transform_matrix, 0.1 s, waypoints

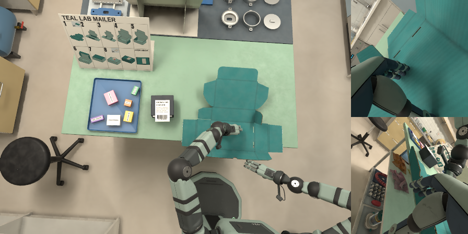R 346 -89 900, 10 22 -97, 41 88 24, 81, tips 12 -10 103, 18 89 104, 3 90 105, -11 91 102. L 534 29 873, 2 -3 -100, -15 99 -3, 81, tips 13 10 103, 18 -89 104, 3 -89 105, -10 -90 102. Base. Camera 404 333 1964, 18 0 -98, 6 -100 1
right matrix: -0.907 0.409 0.100 0.346 0.421 0.879 0.223 -0.089 0.003 0.244 -0.970 0.900; gripper: 0.081; thumb: 0.012 -0.010 0.103; index: 0.018 0.089 0.104; middle: 0.003 0.090 0.105; ring: -0.011 0.091 0.102
left matrix: -0.989 -0.149 0.021 0.534 -0.150 0.988 -0.030 0.029 -0.016 -0.033 -0.999 0.873; gripper: 0.081; thumb: 0.013 0.010 0.103; index: 0.018 -0.089 0.104; middle: 0.003 -0.089 0.105; ring: -0.010 -0.090 0.102
base: 0.000 0.000 0.000

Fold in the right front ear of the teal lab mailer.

right matrix: -0.907 0.409 0.100 0.347 0.421 0.879 0.222 -0.093 0.003 0.244 -0.970 0.899; thumb: 0.013 -0.010 0.103; middle: 0.003 0.090 0.106
left matrix: -0.987 -0.162 0.008 0.531 -0.162 0.987 -0.024 0.031 -0.005 -0.025 -1.000 0.864; gripper: 0.072; thumb: 0.019 0.006 0.103; middle: 0.003 -0.085 0.106; ring: -0.011 -0.090 0.102
base: 0.000 0.000 0.001
